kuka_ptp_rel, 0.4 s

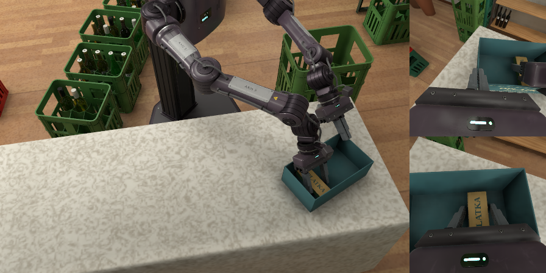R joints 83 22 -79 34 -57 -31 109, 786 -317 23, 51 -27 -82, -36 -93 8, 58. L joints 75 -15 -54 27 -27 -38 62, 785 -142 86, 72 -27 -64, -36 -93 0, 2. Torso joints 575. Camera 887 -965 1083, -39 45 -81, 80 60 -5

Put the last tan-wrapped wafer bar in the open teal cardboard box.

R: PTP_REL {A1 5.36, A2 0.31, A3 -1.40, A4 0.78, A5 -5.77, A6 1.29, A7 2.71}
L: PTP_REL {A1 -0.16, A2 0.20, A3 -0.10, A4 0.53, A5 -0.01, A6 -0.19, A7 0.16}
L: GRIP(32.2)
